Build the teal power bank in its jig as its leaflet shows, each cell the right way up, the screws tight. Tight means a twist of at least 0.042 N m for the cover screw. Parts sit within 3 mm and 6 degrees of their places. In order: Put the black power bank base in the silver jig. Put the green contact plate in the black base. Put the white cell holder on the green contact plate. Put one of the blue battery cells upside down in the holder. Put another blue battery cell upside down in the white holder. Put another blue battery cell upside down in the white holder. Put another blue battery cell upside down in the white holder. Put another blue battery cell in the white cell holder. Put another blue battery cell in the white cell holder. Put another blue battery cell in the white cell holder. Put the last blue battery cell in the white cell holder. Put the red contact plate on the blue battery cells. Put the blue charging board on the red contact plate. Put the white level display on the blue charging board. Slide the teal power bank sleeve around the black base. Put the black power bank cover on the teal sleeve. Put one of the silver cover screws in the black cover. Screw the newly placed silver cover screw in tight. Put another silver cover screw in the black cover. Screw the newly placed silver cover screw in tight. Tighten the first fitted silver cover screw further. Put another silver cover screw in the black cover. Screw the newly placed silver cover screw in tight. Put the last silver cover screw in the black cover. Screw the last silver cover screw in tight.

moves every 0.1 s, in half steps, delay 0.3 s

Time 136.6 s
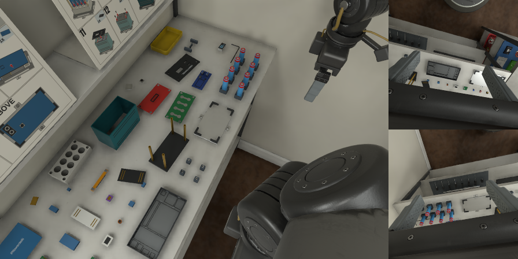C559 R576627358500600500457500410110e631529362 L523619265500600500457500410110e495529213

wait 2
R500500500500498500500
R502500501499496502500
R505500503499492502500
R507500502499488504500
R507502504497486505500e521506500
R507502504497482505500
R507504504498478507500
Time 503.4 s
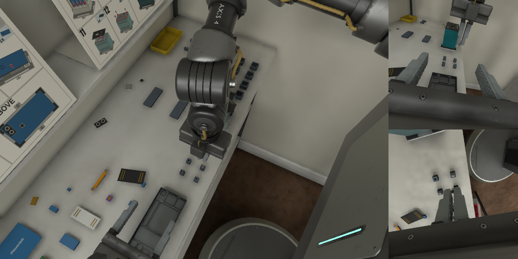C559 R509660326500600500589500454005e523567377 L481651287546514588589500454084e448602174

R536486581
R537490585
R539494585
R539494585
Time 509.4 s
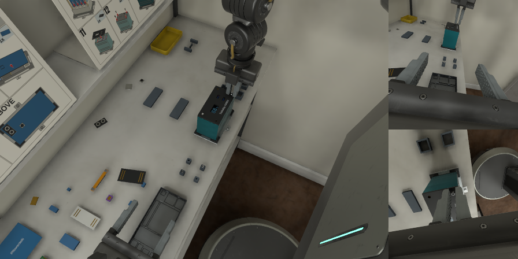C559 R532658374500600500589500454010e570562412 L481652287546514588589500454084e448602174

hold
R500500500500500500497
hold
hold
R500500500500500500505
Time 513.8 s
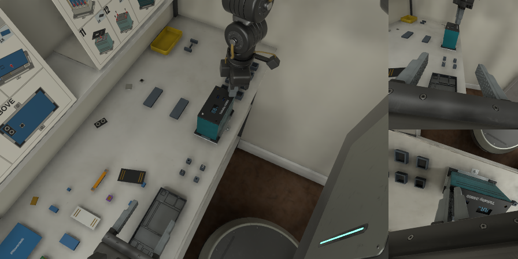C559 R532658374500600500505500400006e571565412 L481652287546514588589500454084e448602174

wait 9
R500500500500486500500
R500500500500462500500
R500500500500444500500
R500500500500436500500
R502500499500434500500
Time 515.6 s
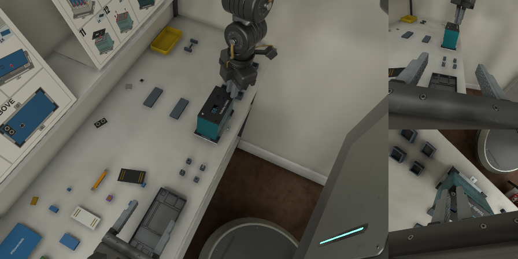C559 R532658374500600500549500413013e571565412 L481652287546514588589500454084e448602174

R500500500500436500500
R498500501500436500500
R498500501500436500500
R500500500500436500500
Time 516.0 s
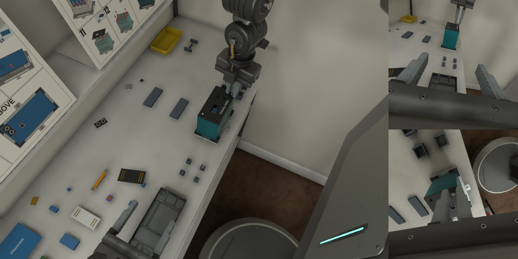C559 R532658374500600500583500445013e571565412 L481652287546514588589500454084e448602174

R500500500500438500500
R502500499501436502500
R501500498501436502500
R500500500500436500500
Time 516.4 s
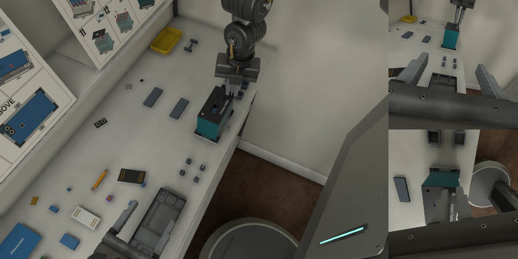C559 R531658374500600500599500488013e571565412 L481652287546514588589500454084e448602174

R500500500502436499500
R500500500502436499500
R500500500500436500500
R500498500500436500500
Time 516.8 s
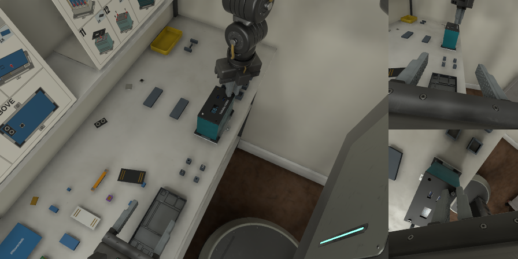C559 R531658374500600500594500534013e571565412 L481652287546514588589500454084e448602174

R500500500500436500500
R500500500500436500500
R500500500500438500500
R500500500500436500500
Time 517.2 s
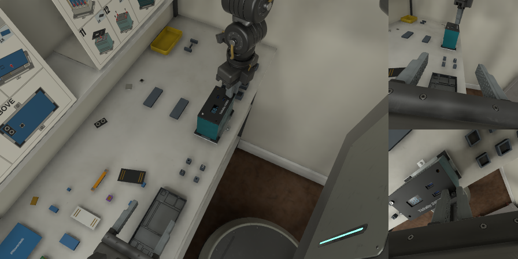C559 R531658374500600501569500572013e571565412 L481652287546514588589500454084e448602174

R500500500500436500500
R500500500500436500500
R501500502500450500500
R501500502500476500500
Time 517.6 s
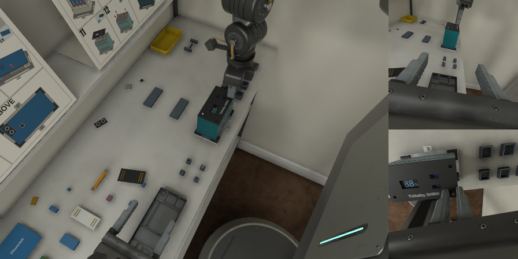C559 R531658374500600501529500596013e571565412 L481652287546514588589500454084e448602174

R500500500500494500500
hold
R502500499
hold
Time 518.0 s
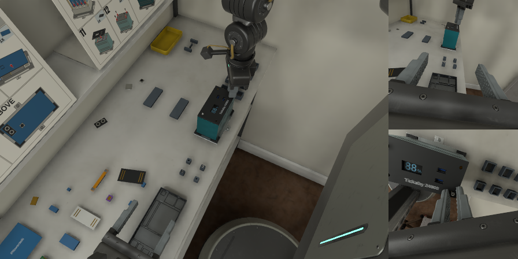C559 R531658374500600501495499600013e571565412 L481652287546514588589500454084e448602174

hold
hold
R500498500500500500496
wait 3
R500500500500500500497
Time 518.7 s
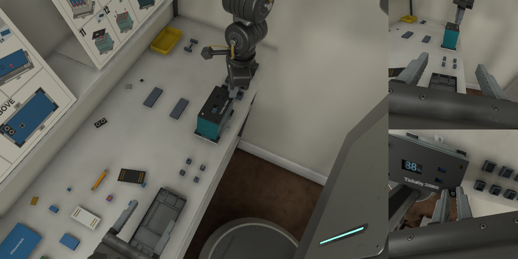C559 R531658374500600501495499600013e572565412 L481652287546514588589500454084e448602174

hold
hold
hold
hold
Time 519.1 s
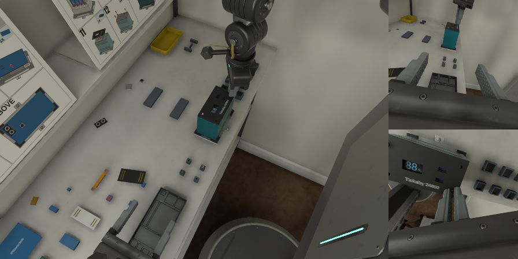C559 R531658374500600500495500600006e572565412 L481652287546514588589500454084e448602174

R500500500500500500505
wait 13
R500500500500518500500
R500500500500548500500
R500500500500570500500
R500500500500580500500
R500500500500580500500
R500500500500580500500
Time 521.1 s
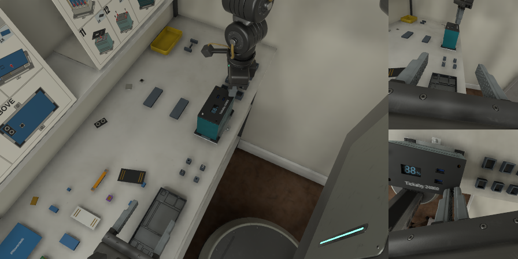C559 R531658374500600500510500599006e572566412 L481652287546514588589500454084e448602174

R500500500500580500500
R500500500500580500500
R500500500500580500500
R502500499500580500500
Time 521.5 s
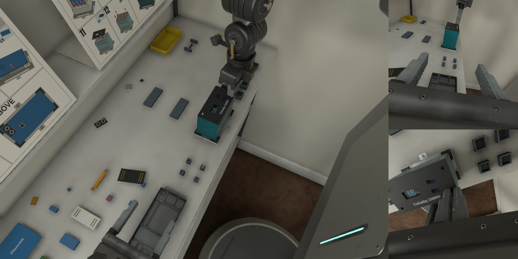C559 R531658374500600500563500578006e572567412 L481652287546514588589500454084e448602174

R500500500500580500500
R500500500500580500500
R500500500500580500500
R500500500500580500500
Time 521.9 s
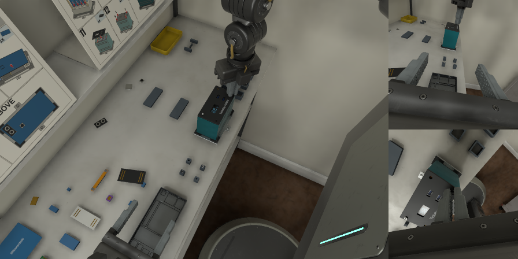C559 R531658374500600500595500530006e572568413 L481652287546514588589500454084e448602174

R500500500500580500500
R500500500500580500500
R500500500500578500500
R500500500501580502500
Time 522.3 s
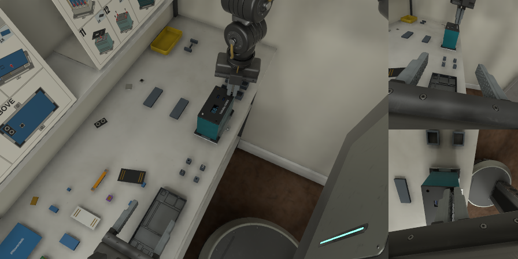C559 R531658374500600500596500473006e573570413 L481652287546514588589500454084e448602174

R500500500501582502500
R500500500500580500500
R502500499500580500500
R502500499500580500500
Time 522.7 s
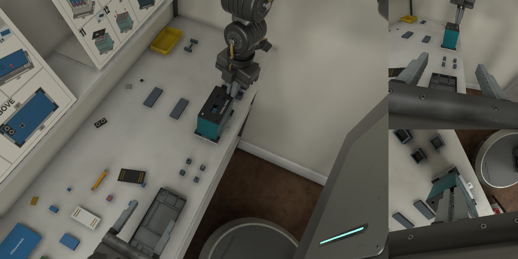C559 R531658374500600500566500425006e573571413 L481652287546514588589500454084e448602174

R500500500498580501500
R500500500498580501500
R500500500500564500500
R500500500500532500500
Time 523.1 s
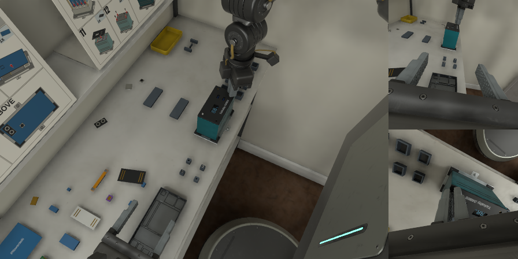C559 R531658374500600501513501401006e573572413 L481652287546514588589500454084e448602174

hold
hold
R500500500500500500514
R500500500500500500507
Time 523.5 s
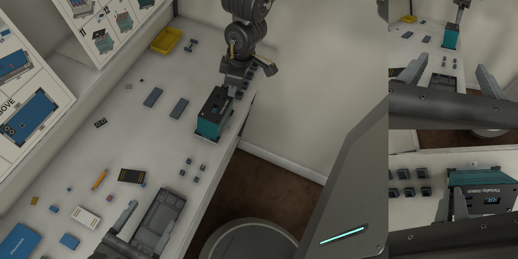C559 R531658374500600500470500404006e574573413 L481652287546514588589500454084e448602174

hold
hold
hold
hold
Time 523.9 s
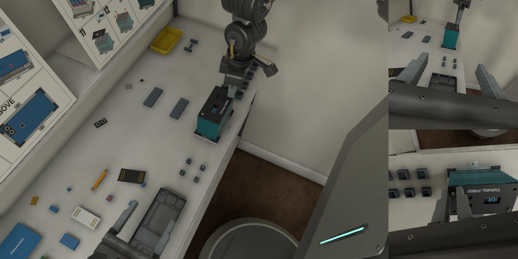C559 R531658374500600500470500405019e574573413 L481652287546514588589500454084e448602174

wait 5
R500500500500486500500
R500500500500462500500
R502500499500444500500
R502500499500436500500
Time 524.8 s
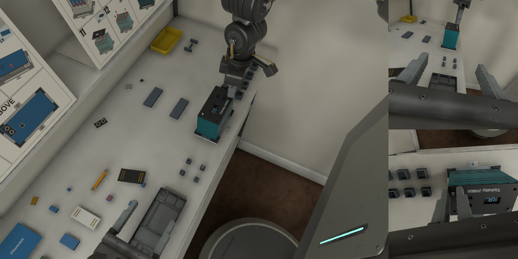C559 R531658374500600500470500405013e574573413 L481652287546514588589500454084e448602174

R500500500500436500500
R500500500500436500500
R500500500500436500500
R500500500500436500500
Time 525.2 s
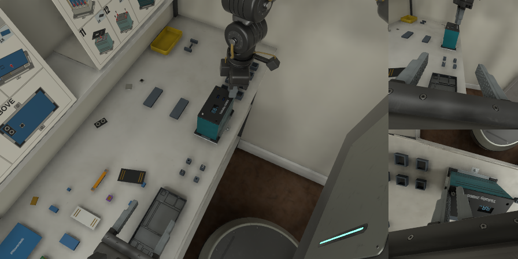C559 R532658374500600500505500400013e574574413 L481652287546514588589500454084e448602174

R500498500500436500500
R500498500500436500500
R500500500500436500500
R500500500502436499500
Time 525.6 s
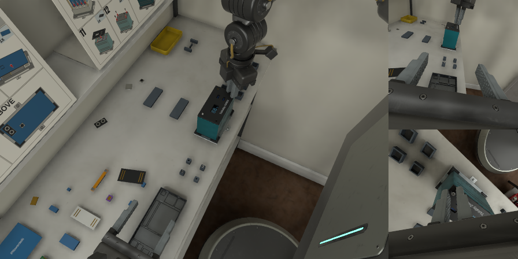C559 R531658374500600500549500413013e574574413 L481652287546514588589500454084e448602174

R500500500502438499500
R500500500500436500500
R500500500500436500500
R500500500500436500500
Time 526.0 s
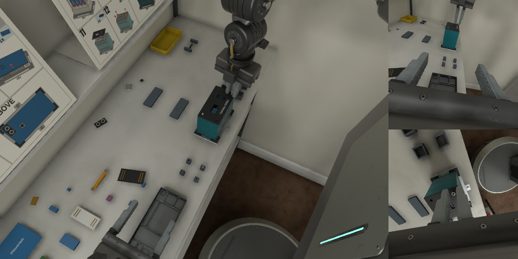C559 R531658374500600500580500440013e574574413 L481652287546514588589500454084e448602174

R500500500500436500500
R500500500500436500500
R502500499500436500500
R502500499500438500500
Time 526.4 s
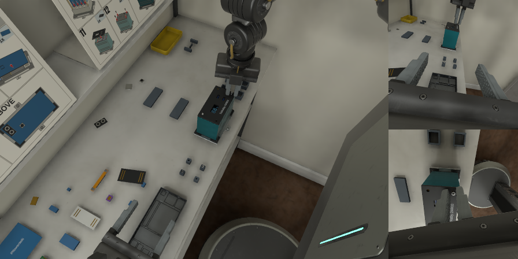C559 R531658374500600501599500488013e574574413 L481652287546514588589500454084e448602174

R500500500500436500500
R500500500500436500500
R500500500500436500500
R502500499500438500500
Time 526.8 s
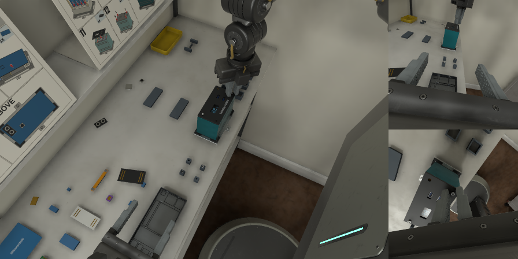C559 R532658374500600501594500534013e574574413 L481652287546514588589500454084e448602174

R502500499500436500500
R500500500500436500500
R500500500500436500500
R500500500500450500500
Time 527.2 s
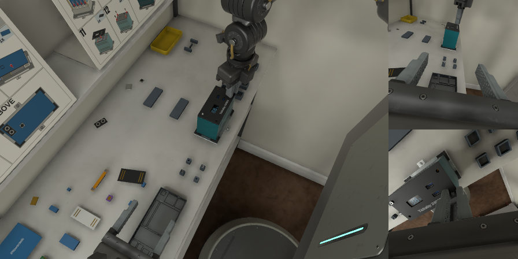C559 R531658374500600501569500572013e574574413 L481652287546514588589500454084e448602174

R500500500500474500500
hold
hold
hold
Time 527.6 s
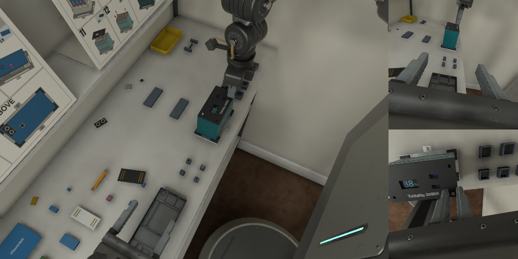C559 R531658374500600501532499595013e574574413 L481652287546514588589500454084e448602174

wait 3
R500498500500500500496
hold
hold
R500500500500500500497
hold
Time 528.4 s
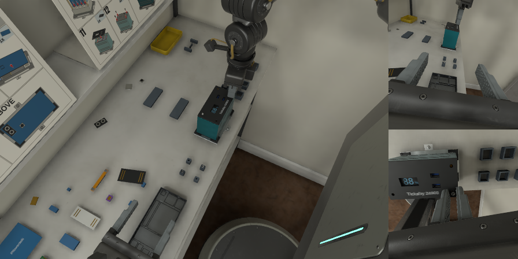C559 R531658374500600501530499595012e574574413 L481652287546514588589500454084e448602174

hold
hold
hold
R500500500500500500505
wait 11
R500500500500518500500
R500500500500550500500
R500500500500574500500
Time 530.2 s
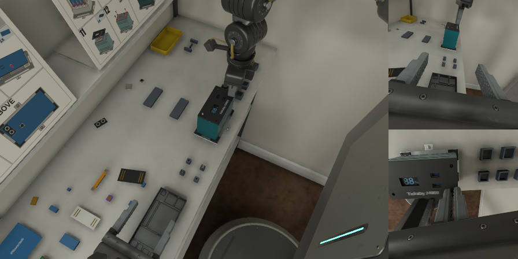C559 R531658374500600501530499596006e574574413 L481652287546514588589500454084e448602174

R500500500500580500500
R500500500500582500500
R500500500500582500500
R500500500500584500500
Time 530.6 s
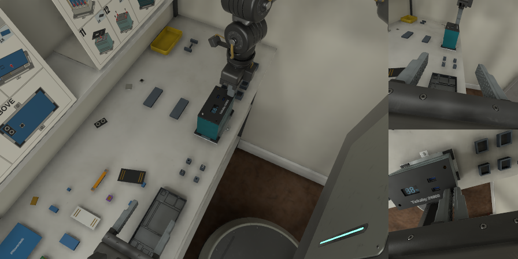C559 R531658374500600501557500582006e574575413 L481652287546514588589500454084e448602174

R500500500500584500500
R500500500500582500500
R500500500500582500500
R500500500501582502500
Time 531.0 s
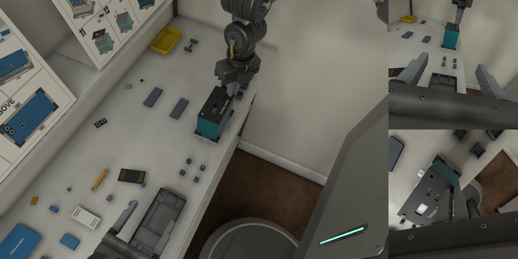C559 R531658374500600500593500536006e574576413 L481652287546514588589500454084e448602174

R500500500501582502500
R500500500500582500500
R500500500500582500500
R500500500500582500500
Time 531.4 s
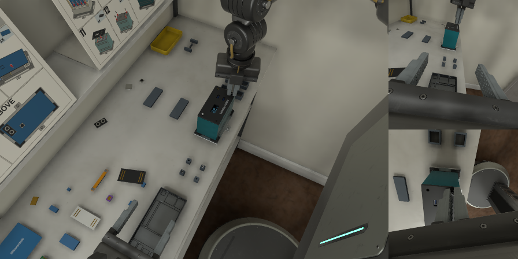C559 R531658374500600500597500477006e575577413 L481652287546514588589500454084e448602174

R500500500498582501500
R500500500498582501500
R500500500500582500500
R500500500500582500500
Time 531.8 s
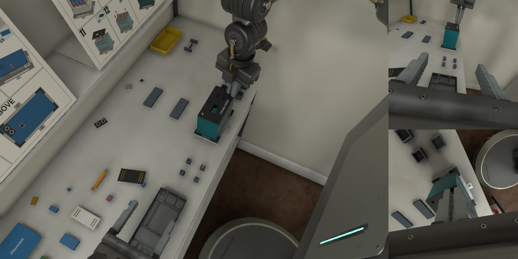C559 R531658374500600501567500426006e575577413 L481652287546514588589500454084e448602174

R500500500500582500500
R500500500500582500500
R500500500500566500500
R500500500500534500500
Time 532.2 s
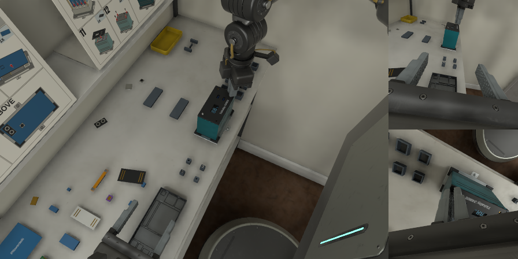C559 R531658374500600500514500401006e575578413 L481652287546514588589500454084e448602174

hold
hold
R500500500500500500514
R500500500500500500507
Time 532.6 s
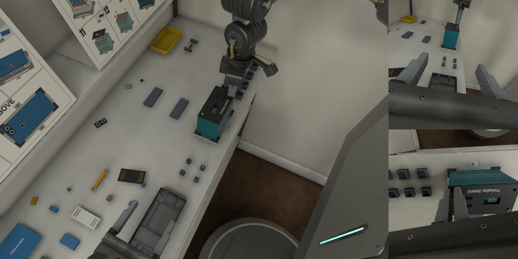C559 R531658374500600500470500405006e575578413 L481652287546514588589500454084e448602174

hold
hold
hold
hold
